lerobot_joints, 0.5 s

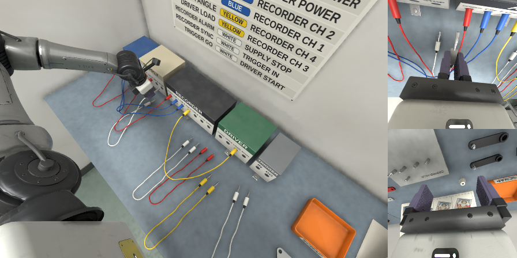R joints 8 83 -23 122 76 -81 35, 356 -446 957, 0 0 -100, 0 100 0, 94. L joints 38 96 -65 114 -103 52 25, 363 536 937, 21 0 -98, 1 -100 0, 12. Torso joints 381. Base. Head 50 62. Camera 201 49 1511, 30 36 -88, 77 -64 0
{"right_j1.pos": 8.1, "right_j2.pos": 83.5, "right_j3.pos": -23.2, "right_j4.pos": 122.3, "right_j5.pos": 76.4, "right_j6.pos": -81.0, "right_j7.pos": 35.0, "right_grip.pos": 100, "left_j1.pos": 37.5, "left_j2.pos": 95.7, "left_j3.pos": -64.6, "left_j4.pos": 113.7, "left_j5.pos": -102.5, "left_j6.pos": 52.4, "left_j7.pos": 24.5, "left_grip.pos": 13, "t1.pos": 380.9, "forward.pos": 0.0, "left.pos": 0.0, "turn_left.pos": 0.0, "pan.pos": 49.9, "tilt.pos": 61.9}

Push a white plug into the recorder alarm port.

{"right_j1.pos": 8.1, "right_j2.pos": 83.5, "right_j3.pos": -23.1, "right_j4.pos": 122.3, "right_j5.pos": 76.4, "right_j6.pos": -81.0, "right_j7.pos": 35.0, "right_grip.pos": 100, "left_j1.pos": 46.7, "left_j2.pos": 96.9, "left_j3.pos": -64.6, "left_j4.pos": 120.2, "left_j5.pos": -101.4, "left_j6.pos": 62.2, "left_j7.pos": 30.8, "left_grip.pos": 0, "t1.pos": 380.5, "forward.pos": 0.0, "left.pos": 0.0, "turn_left.pos": 0.0, "pan.pos": 49.9, "tilt.pos": 61.9}
